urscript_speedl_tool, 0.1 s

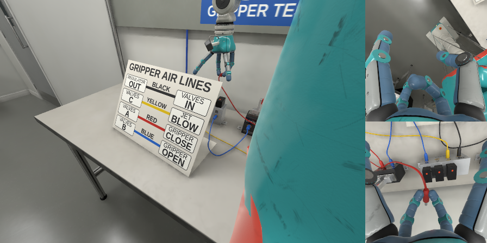R 142 176 559, 6 100 -1, -7 1 100, 96, tips 0 -95 109, 95 0 109, 0 14 125, -14 0 125. L -311 -185 57, 0 100 0, 54 0 84, 50, tips 0 32 123, 73 0 123, 0 -32 123, 17 0 79. Base. Head -57 35. Camera 414, 0 58 81, 100 0 0

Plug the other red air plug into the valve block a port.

speedl(in_tool([0.000, 0.000, 0.000, 0.00, 0.00, 0.00]), a=5) # right
rq_move(91) # right
set_thumb([0.000, 0.000, 0.000]) # right
set_index([0.000, 0.000, 0.000]) # right
set_middle([0.000, 0.000, 0.000]) # right
set_ring([0.000, 0.000, 0.000]) # right
speedl(in_tool([0.000, 0.000, 0.000, 0.00, 0.00, 0.00]), a=5) # left
rq_move(155) # left
set_thumb([0.000, 0.000, 0.000]) # left
set_index([0.000, 0.000, 0.000]) # left
set_middle([0.000, 0.000, 0.000]) # left
set_ring([0.000, 0.000, 0.000]) # left
set_base([0.127, 0.000, 0.00])
set_head([0.00, 0.00])
